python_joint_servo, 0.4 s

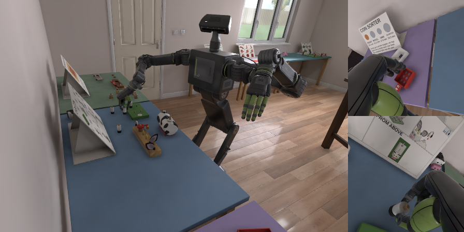R joints 75 50 -87 102 -138 74 -100, 552 -250 76, 1 0 -100, 94 -33 1, 9, tips 15 28 124, 15 61 126, 7 44 65, -10 41 58, -21 40 53. L joints 72 87 -41 101 73 -84 30, 442 519 331, 8 3 -100, -94 -34 -9, 96, tips 15 12 123, 21 -106 124, 4 -106 125, -13 -107 122, -28 -104 102. Torso joints 454. Base. Camera 1119 835 650, -61 -65 -46, -75 66 6
right.servo_j([1.306, 0.872, -1.514, 1.784, -2.417, 1.294, -1.754])
right.gripper.move(0.009)
right.move_thumb(0.015, 0.028, 0.124)
right.move_index(0.015, 0.061, 0.126)
right.move_middle(0.007, 0.044, 0.065)
right.move_ring(-0.010, 0.041, 0.058)
right.move_little(-0.021, 0.040, 0.053)
left.servo_j([1.255, 1.518, -0.714, 1.756, 1.269, -1.474, 0.517])
left.gripper.move(0.096)
left.move_thumb(0.015, 0.012, 0.123)
left.move_index(0.021, -0.106, 0.124)
left.move_middle(0.004, -0.106, 0.125)
left.move_ring(-0.013, -0.107, 0.122)
left.move_little(-0.028, -0.104, 0.102)
torso.move(0.454)
base.move(0.000, 0.000, 0.000)

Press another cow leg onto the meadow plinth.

right.servo_j([1.292, 1.005, -1.513, 2.079, -2.440, 1.421, -1.637])
right.gripper.move(0.000)
right.move_thumb(0.017, 0.046, 0.119)
right.move_index(0.018, 0.045, 0.120)
right.move_middle(0.007, 0.045, 0.063)
right.move_ring(-0.011, 0.042, 0.057)
right.move_little(-0.021, 0.041, 0.052)
left.servo_j([1.255, 1.514, -0.715, 1.752, 1.265, -1.475, 0.516])
